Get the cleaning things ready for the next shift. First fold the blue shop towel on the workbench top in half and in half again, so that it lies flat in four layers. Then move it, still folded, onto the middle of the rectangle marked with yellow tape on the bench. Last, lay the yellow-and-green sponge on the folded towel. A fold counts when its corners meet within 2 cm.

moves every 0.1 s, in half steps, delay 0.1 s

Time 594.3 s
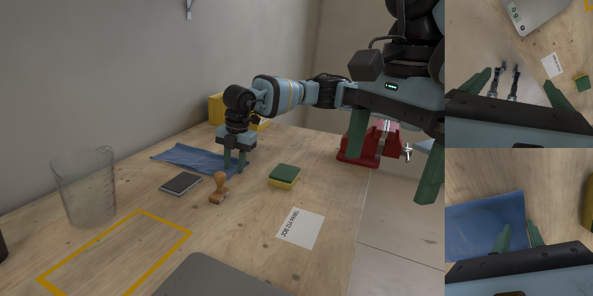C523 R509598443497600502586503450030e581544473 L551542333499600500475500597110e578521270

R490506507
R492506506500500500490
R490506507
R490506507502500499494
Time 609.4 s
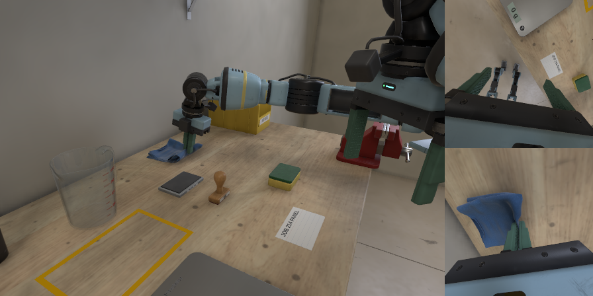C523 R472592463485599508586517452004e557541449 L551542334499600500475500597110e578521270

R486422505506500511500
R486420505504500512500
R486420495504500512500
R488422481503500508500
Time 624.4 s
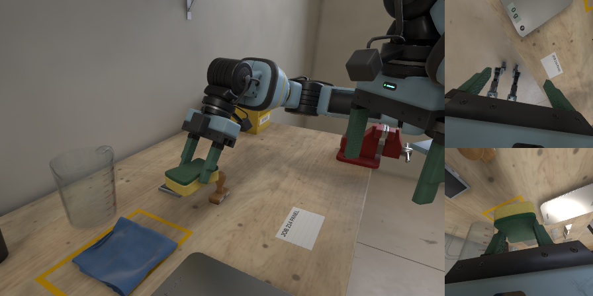C523 R482569377466586462573498431052e557544449 L551542334499600500475500597110e578521270

R420530437501508504500
R429534446
R437536452501502502500
R440540457
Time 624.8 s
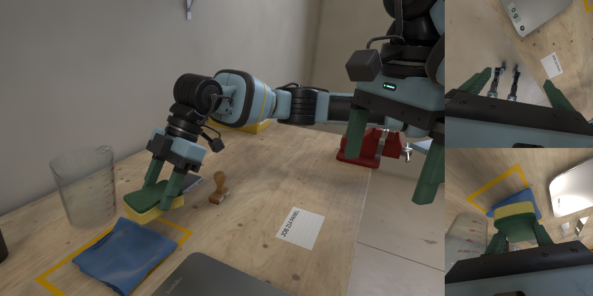C523 R466576363464586464569499428052e548545429 L551542333499600500475500597110e578521270

R443540460
R453534468
R464526475
R480514490
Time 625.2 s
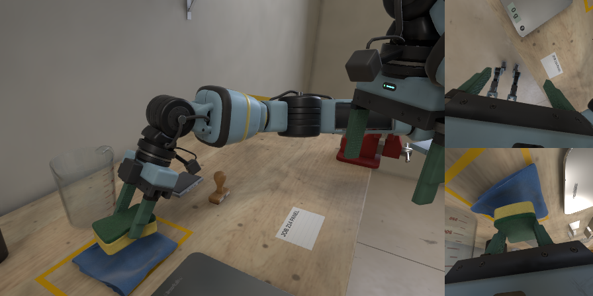C523 R455584355464586464569499428052e544546410 L551542333499600500475500597110e578521270

hold
R498500504
hold
R500502500
R500512500501496502500
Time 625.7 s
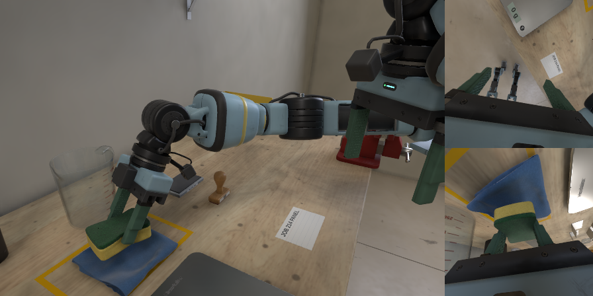C523 R454585354463586465569500428052e543545405 L551542334499600500475500597110e578521270

R500524500500492500500
R500530500498492501500
R499530498498490501500
R499526498500490500500
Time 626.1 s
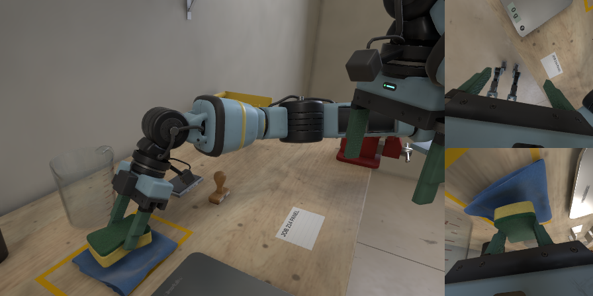C523 R454589354464586463572500431052e544548405 L551542334499600500475500597110e578521270

R500520497500492500510
R502514499
hold
hold
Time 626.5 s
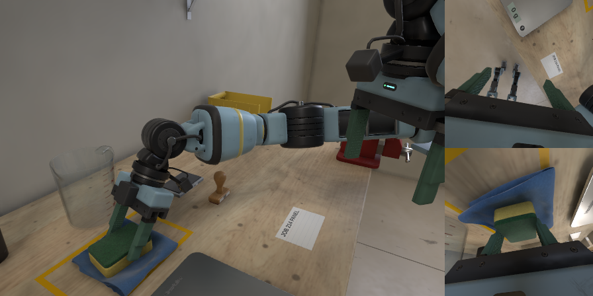C523 R454594354466586461576500435062e544550404 L551542333499600500475500597110e578521270

R499498498500500500514
hold
hold
hold
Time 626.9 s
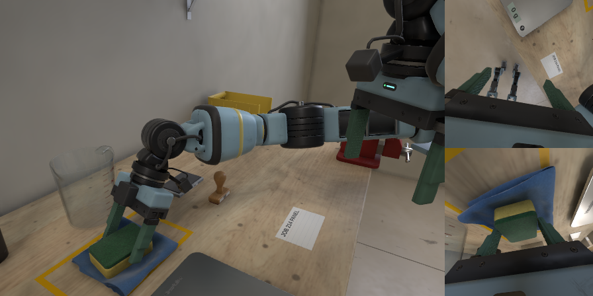C523 R453594353466586461576500435077e544549403 L551542333499600500475500597110e578521270

R501500502500500500509
hold
R500498500
R502478499
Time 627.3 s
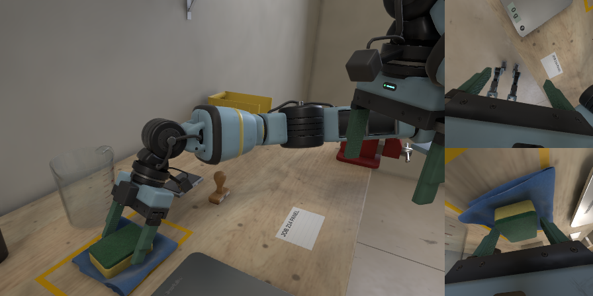C523 R454594354466586461576500435086e544550404 L551542334499600500475500597110e578521270

R506454501
R516436508
R526428515
R544434525
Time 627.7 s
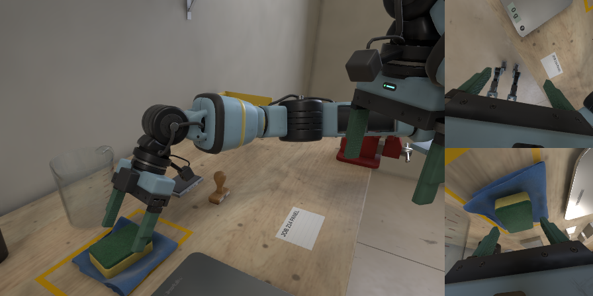C523 R455585354466586461576500435086e543546407 L551542333499600500475500597110e578521270

R560444533
R570452540
R575450544
R578450544
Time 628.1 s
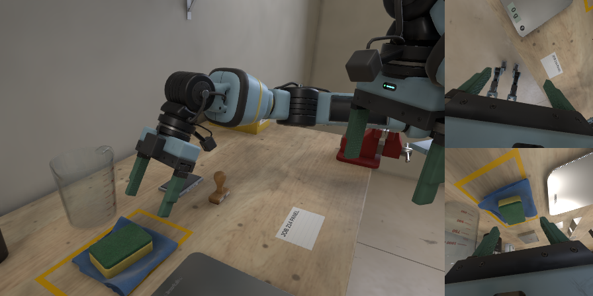C523 R467572361466585461576501435086e546544426 L551542333499600500475500597110e578522270

R579450546500500497500
R577452542
R573452540
R560460533
